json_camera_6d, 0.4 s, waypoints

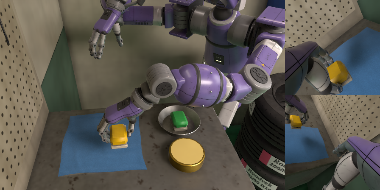R -119 -166 873, 0 79 62, -62 49 -61, 96, tips 15 -12 123, 21 106 124, 4 106 125, -13 107 122. L -74 115 718, -8 82 57, 99 0 13, 45, tips 16 -15 124, 21 -75 125, 4 -75 126, -13 -75 122. Camera 1484, 0 -79 -62
{"right": {"position": [-0.119, -0.166, 0.873], "rotation": [0.782, 0.383, -0.493, -0.624, 0.485, -0.613], "gripper": 0.096, "thumb": [0.015, -0.012, 0.123], "index": [0.021, 0.106, 0.124], "middle": [0.004, 0.106, 0.125], "ring": [-0.013, 0.107, 0.122]}, "left": {"position": [-0.074, 0.115, 0.718], "rotation": [-0.106, -0.574, 0.812, 0.991, 0.001, 0.130], "gripper": 0.045, "thumb": [0.016, -0.015, 0.124], "index": [0.021, -0.075, 0.125], "middle": [0.004, -0.075, 0.126], "ring": [-0.013, -0.075, 0.122]}}

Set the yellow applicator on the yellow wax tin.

{"right": {"position": [-0.119, -0.166, 0.872], "rotation": [0.781, 0.384, -0.492, -0.624, 0.485, -0.613], "gripper": 0.096, "thumb": [0.015, -0.012, 0.123], "index": [0.021, 0.106, 0.124], "middle": [0.004, 0.106, 0.125], "ring": [-0.013, 0.107, 0.122]}, "left": {"position": [0.089, 0.119, 0.703], "rotation": [-0.105, -0.578, 0.810, 0.992, -0.002, 0.127], "gripper": 0.030, "thumb": [0.016, -0.035, 0.121], "index": [0.021, -0.065, 0.124], "middle": [0.004, -0.069, 0.124], "ring": [-0.012, -0.073, 0.122]}}
